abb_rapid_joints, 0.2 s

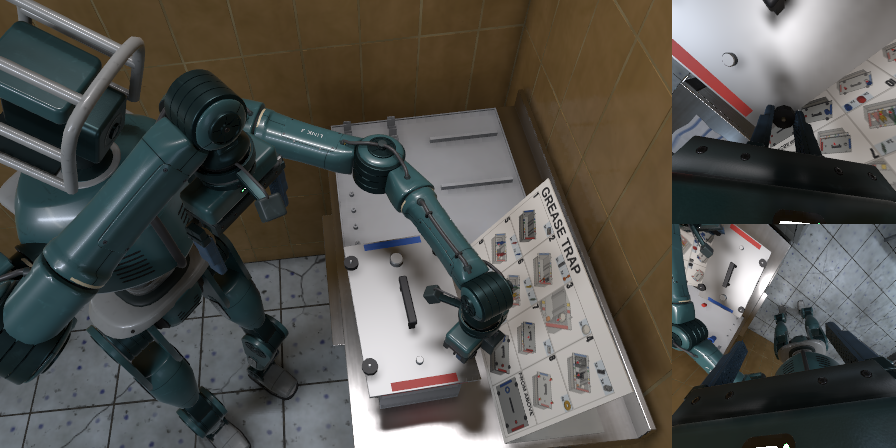R joints 133 3 -79 67 -52 115 -103, 351 28 562, 0 0 -100, 0 -100 0, 110. L joints 82 23 -83 50 82 -88 -163, 617 211 163, 0 -1 -100, 17 99 -1, 27. Torso joints 493. Base. Camera 706 -197 1144, -38 42 -83, 80 59 -7
T_ROB_R: MoveAbsJ [132.7,3.4,-79.2,67.5,-52.1,115.0,-102.9], vmax, fine, tool0;
T_ROB_R: g_MoveTo 110.0;
T_ROB_L: MoveAbsJ [82.2,23.0,-82.9,50.5,82.3,-88.4,-162.7], vmax, fine, tool0;
T_ROB_L: g_MoveTo 27.3;
Set_torso [493.5];
Set_base [0.0,0.0,0.0];

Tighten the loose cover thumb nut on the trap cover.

T_ROB_L: MoveAbsJ [82.2,23.0,-82.8,50.5,82.2,-88.4,-161.7], vmax, fine, tool0;
T_ROB_L: g_MoveTo 23.5;
Set_base [0.1,0.0,0.0];
